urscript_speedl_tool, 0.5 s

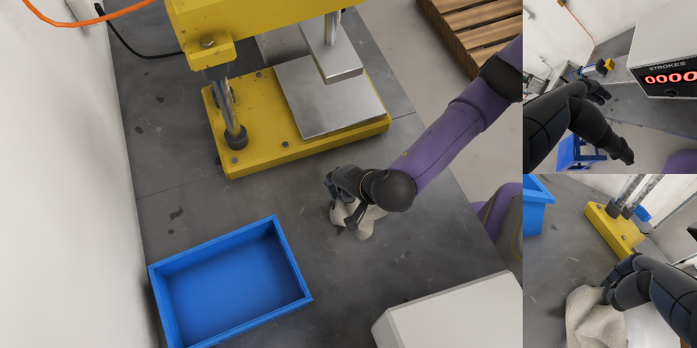R 80 834 367, 0 100 0, -55 0 84, 0, tips 18 40 102, 26 49 107, 7 49 107. L 459 642 51, 3 100 7, 48 -8 88, 83, tips 17 11 104, 26 -92 107, 7 -92 107. Camera 868, -10 89 45, 99 11 0

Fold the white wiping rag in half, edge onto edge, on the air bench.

speedl(in_tool([0.000, 0.003, 0.001, 0.00, 0.00, 0.00]), a=5) # right
rq_move(150) # right
set_thumb([-0.011, -0.104, 0.040]) # right
set_index([0.000, 0.081, 0.032]) # right
set_middle([0.000, 0.059, 0.014]) # right
speedl(in_tool([0.000, 0.000, 0.000, 0.00, 0.00, 0.00]), a=5) # left
rq_move(0) # left
set_thumb([0.000, 0.000, 0.000]) # left
set_index([0.000, 0.000, 0.000]) # left
set_middle([0.000, 0.000, 0.000]) # left
